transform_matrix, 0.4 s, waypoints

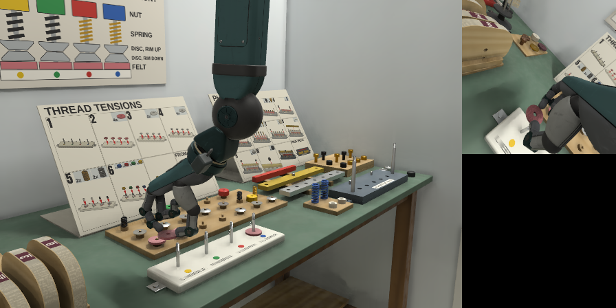R 526 215 70, -2 5 -100, 95 32 0, 16, tips 17 25 107, 18 67 108, 6 45 64. Camera -18 574 341, 72 -66 -20, -68 -74 0
matrix: -0.320 0.947 -0.016 0.526 0.946 0.321 0.050 0.215 0.053 0.001 -0.999 0.070; gripper: 0.016; thumb: 0.017 0.025 0.107; index: 0.018 0.067 0.108; middle: 0.006 0.045 0.064

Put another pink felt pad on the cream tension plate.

matrix: -0.309 0.951 -0.014 0.519 0.950 0.310 0.040 0.200 0.042 -0.001 -0.999 0.063; gripper: 0.012; thumb: 0.017 0.027 0.105; index: 0.018 0.063 0.106
